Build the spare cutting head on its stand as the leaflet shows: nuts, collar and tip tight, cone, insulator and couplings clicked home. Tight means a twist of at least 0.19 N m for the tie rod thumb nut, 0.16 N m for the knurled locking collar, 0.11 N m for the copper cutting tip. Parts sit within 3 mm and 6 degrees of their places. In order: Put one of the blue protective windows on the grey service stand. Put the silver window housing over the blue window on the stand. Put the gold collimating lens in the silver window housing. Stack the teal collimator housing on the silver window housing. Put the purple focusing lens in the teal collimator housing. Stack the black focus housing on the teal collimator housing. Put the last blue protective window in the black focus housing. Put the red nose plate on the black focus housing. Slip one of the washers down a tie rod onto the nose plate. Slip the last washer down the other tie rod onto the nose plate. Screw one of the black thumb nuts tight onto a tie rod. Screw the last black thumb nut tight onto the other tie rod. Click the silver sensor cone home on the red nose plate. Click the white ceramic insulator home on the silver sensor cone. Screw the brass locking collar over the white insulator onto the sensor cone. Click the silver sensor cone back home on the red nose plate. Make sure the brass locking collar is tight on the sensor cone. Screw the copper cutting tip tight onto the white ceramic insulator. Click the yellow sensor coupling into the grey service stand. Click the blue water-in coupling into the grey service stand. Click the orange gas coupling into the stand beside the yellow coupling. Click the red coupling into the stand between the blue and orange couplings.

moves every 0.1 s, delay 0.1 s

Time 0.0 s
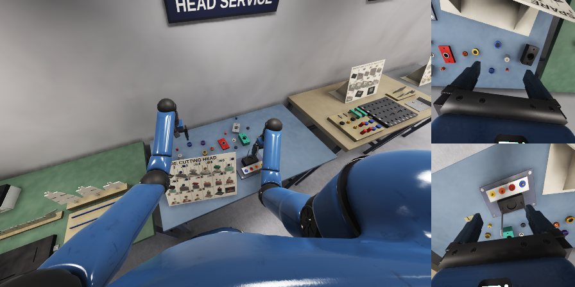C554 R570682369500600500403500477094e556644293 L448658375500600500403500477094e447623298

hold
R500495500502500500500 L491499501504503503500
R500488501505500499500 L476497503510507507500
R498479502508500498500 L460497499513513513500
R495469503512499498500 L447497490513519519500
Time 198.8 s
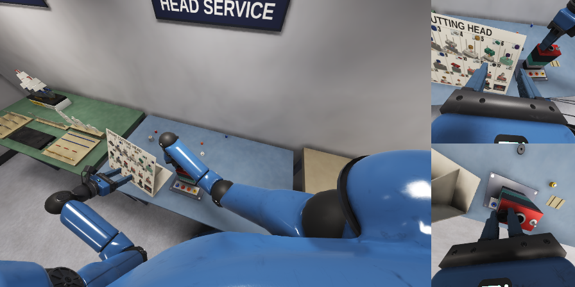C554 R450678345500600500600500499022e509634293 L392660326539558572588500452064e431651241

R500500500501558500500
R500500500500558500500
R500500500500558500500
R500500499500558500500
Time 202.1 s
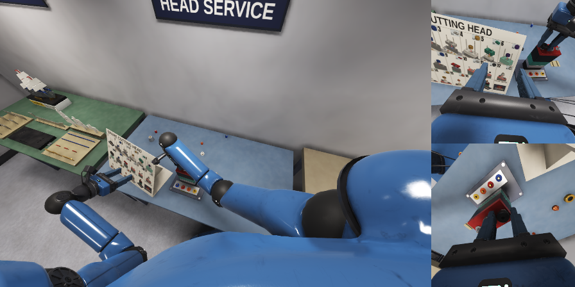C554 R450679345500600500429500570033e509634293 L392660326539558572588500452064e431651241

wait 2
R500493500
R500485500500501500500
R501477502499504502500
R503473507498508503500
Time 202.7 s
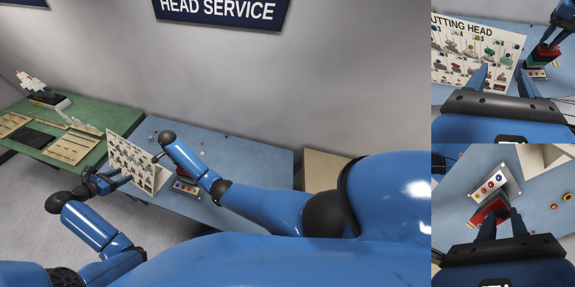C554 R450673345499600499430500572033e508633294 L392660326539558572588500452064e431651241

R509484522495517506500
R515500536493525510503
R516514539493530513500
R513522536494532514510
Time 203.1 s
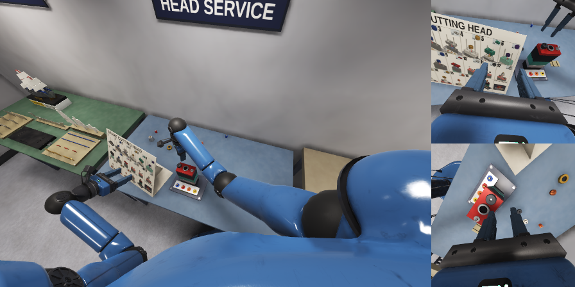C554 R455671359484598493459499591036e514631302 L392660326539558572588500452064e431651241

R511526531496532515500
R508528527498532516506
R506531523500532516500
R506533522502532516500
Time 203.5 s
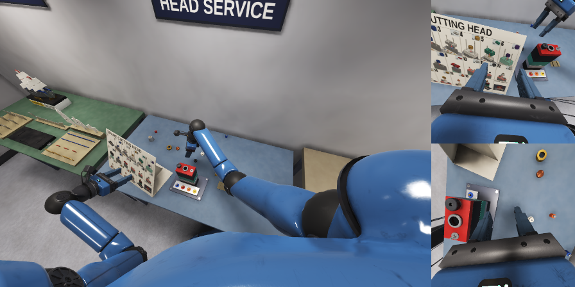C554 R459683371460592503508500600049e523636301 L392660326539558572588500452064e431651241

R506536521504533516500
R505538519506532515500
R504540515507530513500
R504539512508528511500
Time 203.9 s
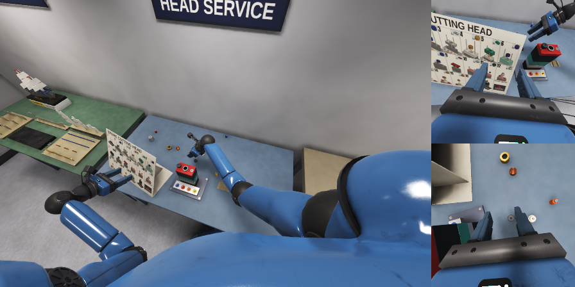C554 R461700380449580532553501585049e530643292 L392660326539558572588500452064e431651241

R503536507508522508500
R501530504506516506500
R500521502504510504500
R500514500503505502500
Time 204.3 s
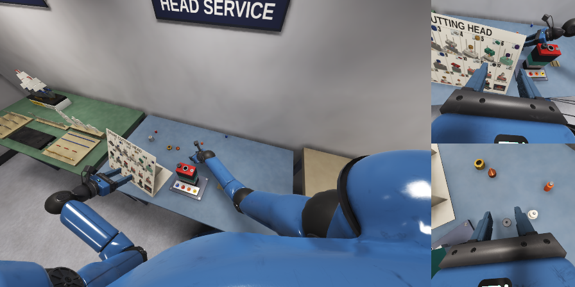C554 R463713383452572551573501568049e530644289 L392660326539558572588500452064e431651241

R500507500
R500503500501501500500
hold
hold
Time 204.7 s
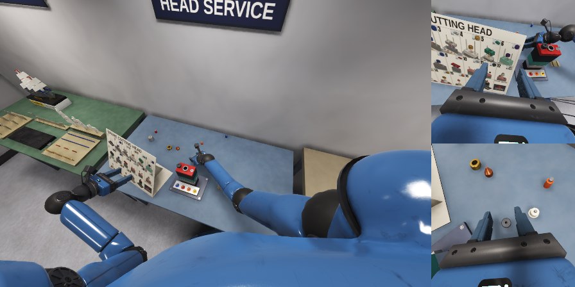C554 R462715383453570553575500566049e529644289 L392660326539558572588500452064e431651241

hold
R501509500
R502519500499500499500
R502520500
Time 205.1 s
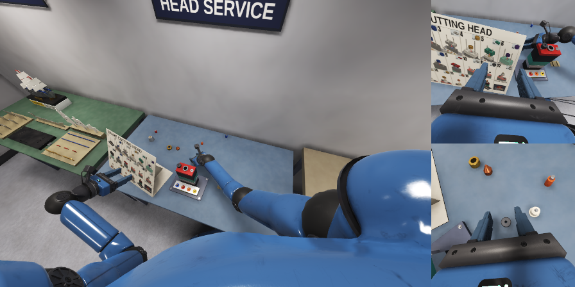C554 R463721383453571553575500566049e528643291 L392660326539558572588500452064e431651241

R501517500500500500460
R500512500500500500460
R500506500500500500460
R500502500
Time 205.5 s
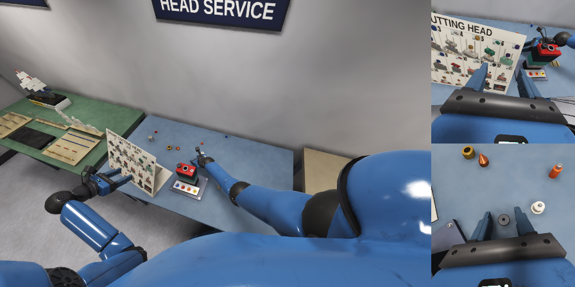C554 R463725383453571553575500566049e526640295 L392660326539558572588500452064e431651241

hold
hold
hold
hold
hold
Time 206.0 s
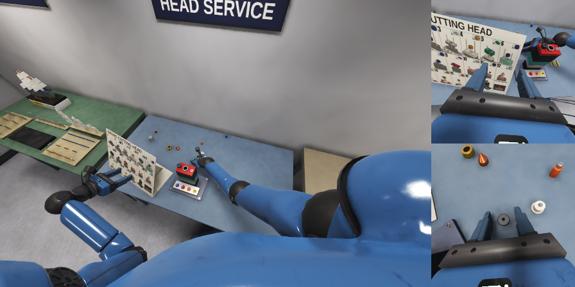C554 R463725383453571553575500566033e526640295 L392660326539558572588500452064e431651241

R500500499500500500467
hold
hold
hold
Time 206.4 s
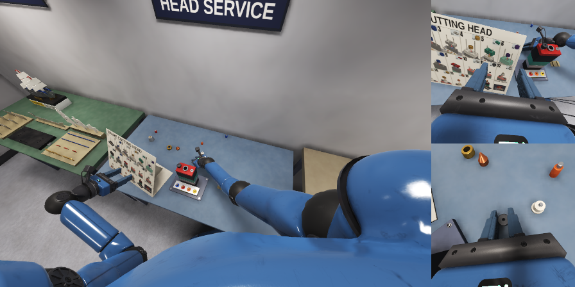C554 R463725383453571553575500566022e526640295 L392660326539558572588500452064e431651241

R500497500e500497501 L500497500
R500491500e500491501 L500491500e500491500
R500483500e500484500 L500483500e500484500
R501479500e501480499 L500479499e500480500
R501479499e500479501 L501480499e500479500
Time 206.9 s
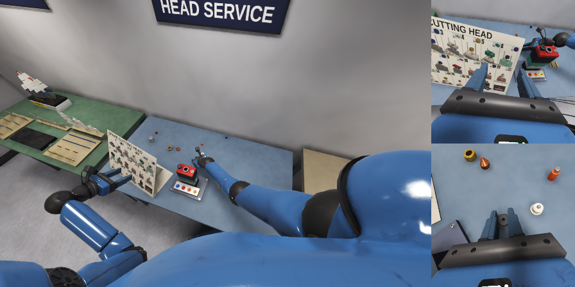C554 R463725383453571553575500566022e526639294 L392660326539558572588500452064e431649241

R500485499e500484501 L501486500e501484500
L500494500
hold
hold
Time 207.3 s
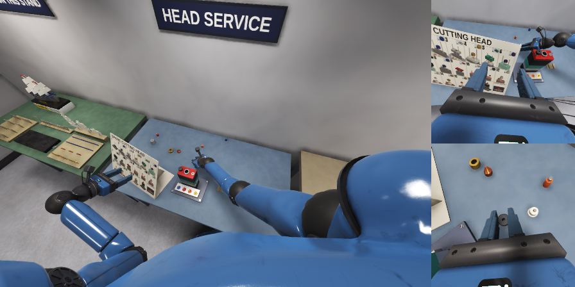C554 R463725383453571553575500566022e526640295 L392660326539558572588500452064e431651241

hold
R501499500
R501498500
R500495500500499500500
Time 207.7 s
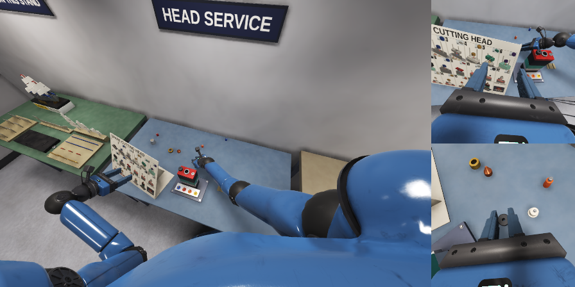C554 R463725383453571553575500566022e526640295 L392660326539558572588500452064e431651241

R501491499500498500500
R502485498500497500500
R504479497500496500500
R508471493500493500500
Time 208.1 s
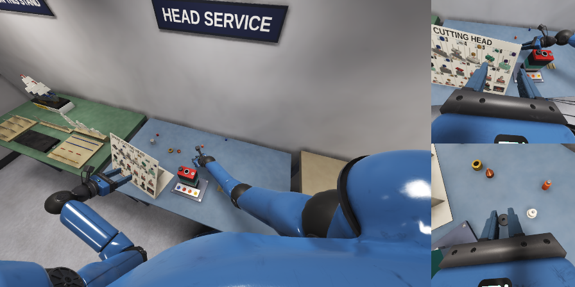C554 R464719382451571551572500569022e530643290 L392660326539558572588500452064e431651241

R513465489500489500500
R517461483500486501500
R519458478500484501500
R519457471500482500500
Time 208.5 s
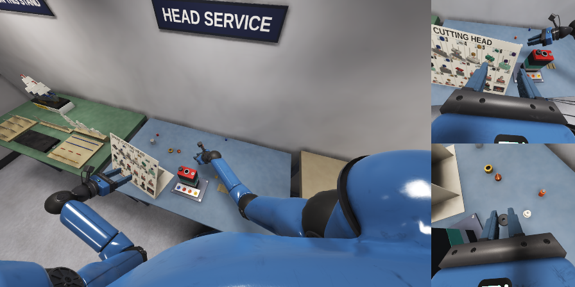C554 R470704376443571542560500580022e539648280 L392660326539558572588500452064e431651241

R515457465500481500500
R507459460500483500500
R497461458499486500500
R486468460499490500500
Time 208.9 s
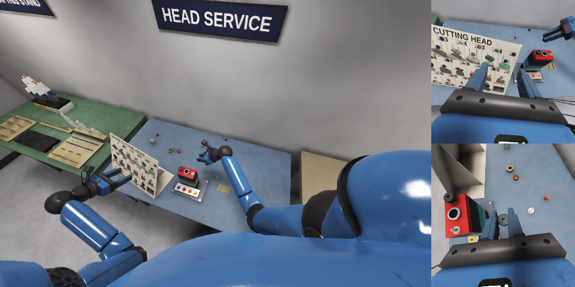C554 R475685360435571527537499593022e544651270 L392660326539558572588500452064e431651241

R477477464
R474487472
R476495479500499501500
R483501487
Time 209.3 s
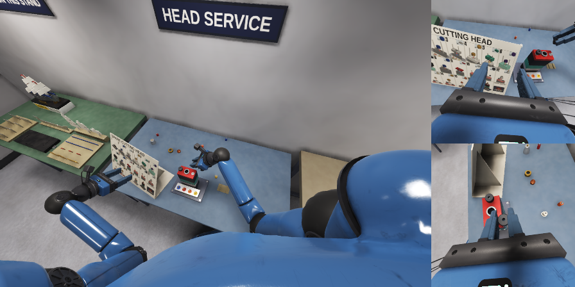C554 R466677346434571522531500595022e544651266 L392660326539558572588500452064e431651241

R490505494
R496505498
hold
hold
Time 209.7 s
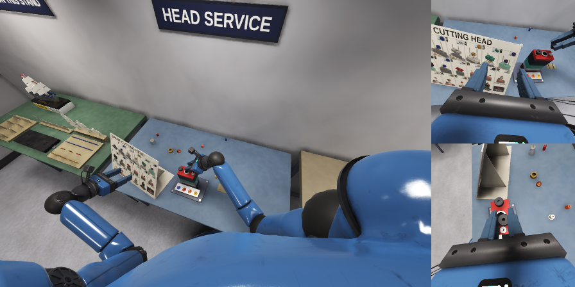C554 R462678344433571522531500595022e544652265 L392660326539558572588500452064e431651241

R500500500
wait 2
R501500499
R503500497
R505501494
R507505492
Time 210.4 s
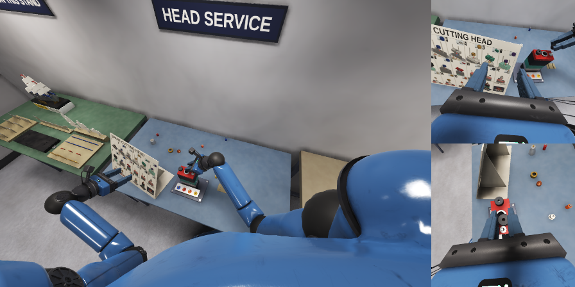C554 R463679342433571522531500595022e545652263 L392660326539558572588500452064e431651241

R507507492
R505506494
R503505497
R501503499
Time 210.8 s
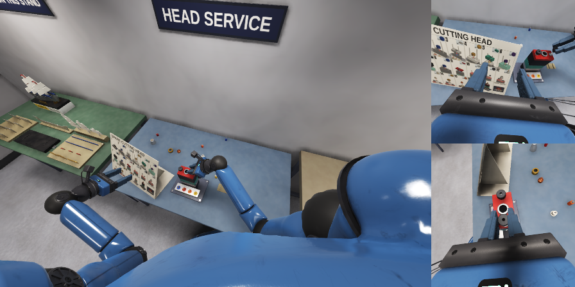C554 R465682340433571522531500595022e547652260 L392660326539558572588500452064e431651241

R500503500
R500503500
R500503499
R500504499
